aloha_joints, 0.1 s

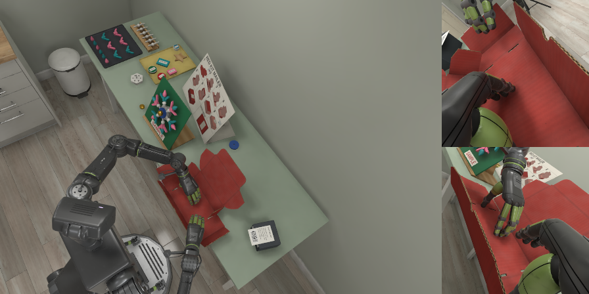R joints 8 36 -15 137 51 -65 -4, 387 -101 919, 26 29 -92, 61 69 39, 96, tips 16 -12 123, 21 106 124, 4 106 126, -13 107 122, -28 105 102. L joints 69 38 -77 91 100 -61 -47, 469 75 866, 1 -2 -100, 2 100 -2, 96, tips 16 8 123, 21 -105 125, 4 -106 125, -12 -107 122, -28 -103 103. Torso joints 397. Base. Camera 171 -390 2444, 34 33 -88, 82 -57 10
[1.207, 0.664, -1.350, 1.585, 1.753, -1.070, -0.828, 1.00, 0.016, 0.008, 0.123, 0.021, -0.105, 0.125, 0.004, -0.106, 0.125, -0.012, -0.107, 0.122, -0.028, -0.103, 0.103, 0.145, 0.632, -0.261, 2.384, 0.894, -1.133, -0.065, 1.00, 0.016, -0.012, 0.123, 0.021, 0.106, 0.124, 0.004, 0.106, 0.126, -0.013, 0.107, 0.122, -0.028, 0.105, 0.102, 0.397, 0.000, 0.000, 0.000]

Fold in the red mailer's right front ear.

[1.210, 0.650, -1.372, 1.572, 1.729, -1.082, -0.811, 0.99, 0.015, 0.008, 0.123, 0.021, -0.106, 0.124, 0.003, -0.099, 0.127, -0.012, -0.106, 0.122, -0.028, -0.104, 0.102, 0.127, 0.603, -0.253, 2.374, 0.821, -1.108, -0.040, 1.00, 0.015, -0.012, 0.124, 0.021, 0.105, 0.124, 0.004, 0.107, 0.126, -0.013, 0.106, 0.122, -0.028, 0.105, 0.102, 0.397, 0.000, 0.000, 0.000]
